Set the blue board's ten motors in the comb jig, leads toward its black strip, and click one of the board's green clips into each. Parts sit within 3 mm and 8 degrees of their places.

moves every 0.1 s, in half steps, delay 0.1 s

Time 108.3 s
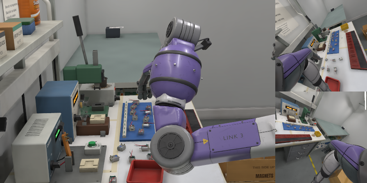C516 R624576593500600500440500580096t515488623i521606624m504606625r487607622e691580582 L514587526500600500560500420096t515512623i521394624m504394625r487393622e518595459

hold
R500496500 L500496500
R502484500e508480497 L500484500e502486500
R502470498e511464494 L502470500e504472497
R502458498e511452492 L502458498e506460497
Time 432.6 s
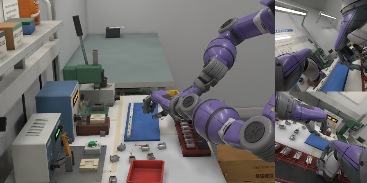C516 R536634604494599488401496515002t518535605i520558608m507544567r490541560e594564672 L510621595454573550544568441010t515466624i521441626m504441625r488440622e575603489

R500494500e494492501
R498492500500498500500
R494492499500496500500
R490494500500494500500t499503500i499501500m500500503r500499503
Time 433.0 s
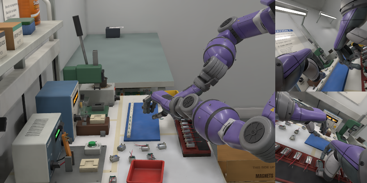C516 R536633604495599488401496514004t518532607i520558608m507544567r490541560e593563673 L510621595454573550544568441010t515466624i521441626m504441625r488440622e575603489

R484498499500492500500m500499505r500499504
R484502499t500503499m499499505r500499505
R492506499m499500504
R498510500r500500502
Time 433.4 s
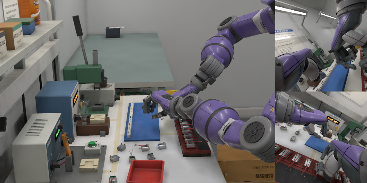C516 R533633604495599488401497510001t517535607i519559608m506543572r490540564e592563672 L510621595454573550544568441010t515466624i521441626m504441625r488440622e575603489

R500508500
R500506500
hold
Rt500499501
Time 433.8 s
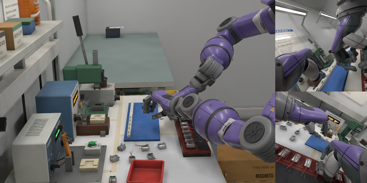C516 R533634604495599488401496510000t518536606i519559608m506544574r490540566e592563672 L510621595454573550544568441010t515466624i521441626m504441625r488440622e575603489

hold
hold
R500500500 L500500498
R500494500t500499502 L499500496
R500486500 L499500492
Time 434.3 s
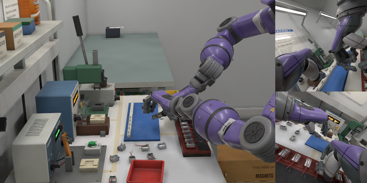C516 R533634604495599488401497510001t518536606i519559608m506544574r490540566e592563672 L510621595454573550544568441010t515466624i521441626m504441625r488440622e575603489

R498480502 L500500488
R483474509t500500499 L500500486
R463470521 L500500486
R428474539 L500500486
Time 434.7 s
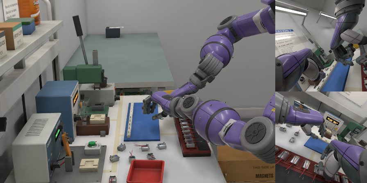C516 R531629605495599488401496510002t518535607i519559608m506544574r490540566e592560673 L510621592454573550544568441010t515466624i521441626m504441625r488440622e576603486

R400482556500502500500e479476496 L500500486
R385490565e470480489 L500502486
R385496565500504500500e463486484 L500500488
R384510567 L502500487
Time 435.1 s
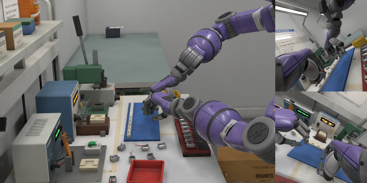C516 R514626615496599488401497511002t518535606i519559608m506544574r490540566e589557672 L510621590454573550544568441010t515466624i521441626m504441625r488440622e576602485

R389522564 L502500486
R415534549500502502500 L500502486
R443542532 L500502488
R476540514 L500500490
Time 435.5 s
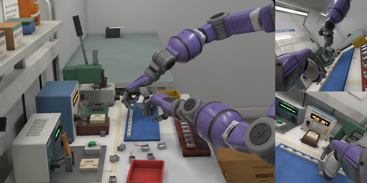C516 R490631628496599487401497513002t518535606i519559608m506544574r490540566e578559665 L510621587454573550544568441010t515466624i521441626m504441625r488440622e577602482

R493532505
hold
R502508500 L500500500
hold
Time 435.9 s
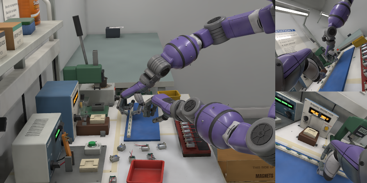C516 R488636629495599488401497513002t518535606i519559608m506544574r490540566e577561664 L510621586454573550544568441010t515466624i521441626m504441625r488440622e577601481

hold
R500506500
R500510500
R500510500
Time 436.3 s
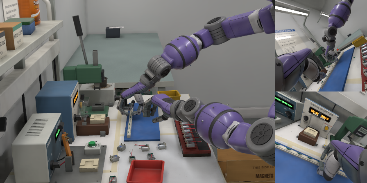C516 R489637629495599488401496513002t518535606i519559608m506544574r490540566e577561664 L510621586454573550544568441010t515466624i521441626m504441625r488440622e577601481

R500508500
hold
hold
hold
